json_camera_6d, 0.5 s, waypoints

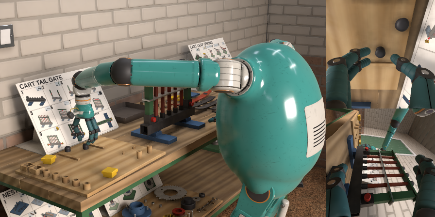R 235 -16 2076, -75 -3 -66, 28 -92 -28, 126, tips 0 -75 146, 12 74 147, -12 74 147. L -304 119 1836, 1 96 28, -81 -16 56, 38, tips 0 28 145, 12 -27 147, -12 -27 146. Base. Camera 1523, -1 -96 -28
{"right": {"position": [0.235, -0.016, 2.076], "rotation": [0.597, 0.393, -0.700, 0.276, -0.919, -0.281], "gripper": 0.126, "thumb": [0.000, -0.075, 0.146], "index": [0.012, 0.074, 0.147], "middle": [-0.012, 0.074, 0.147]}, "left": {"position": [-0.304, 0.119, 1.836], "rotation": [-0.583, 0.230, -0.779, -0.813, -0.157, 0.561], "gripper": 0.038, "thumb": [0.000, 0.028, 0.145], "index": [0.012, -0.027, 0.147], "middle": [-0.012, -0.027, 0.146]}, "base": [0.000, 0.000, 0.000]}

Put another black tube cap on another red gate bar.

{"right": {"position": [0.235, -0.016, 2.076], "rotation": [0.597, 0.393, -0.700, 0.276, -0.919, -0.281], "gripper": 0.126, "thumb": [0.000, -0.075, 0.146], "index": [0.012, 0.074, 0.147], "middle": [-0.012, 0.074, 0.147]}, "left": {"position": [-0.305, 0.139, 1.842], "rotation": [-0.576, 0.231, -0.784, -0.817, -0.154, 0.555], "gripper": 0.037, "thumb": [0.000, 0.027, 0.146], "index": [0.012, -0.026, 0.147], "middle": [-0.012, -0.026, 0.146]}, "base": [0.000, 0.000, 0.000]}
